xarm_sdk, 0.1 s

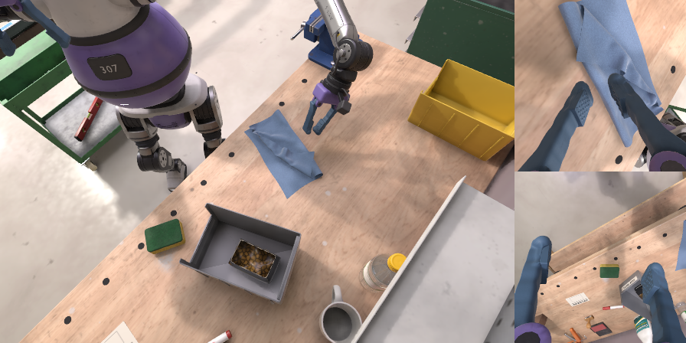R 375 31 421, 0 0 -100, 0 100 0, 100. L 415 580 80, 36 -46 -82, 18 -82 54, 20. Camera 896 475 783, -46 -7 -89, 6 99 -11
right.set_servo_cartesian([374.7, 30.6, 420.6, 179.9, 0.0, -180.0])
right.set_gripper_position(850)
left.set_servo_cartesian([415.5, 580.2, 80.4, 146.5, -12.3, 20.1])
left.set_gripper_position(168)

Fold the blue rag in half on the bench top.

right.set_servo_cartesian([374.8, 30.6, 420.6, 179.9, 0.0, -180.0])
left.set_servo_cartesian([421.6, 589.7, 72.9, 140.2, -10.5, 23.8])
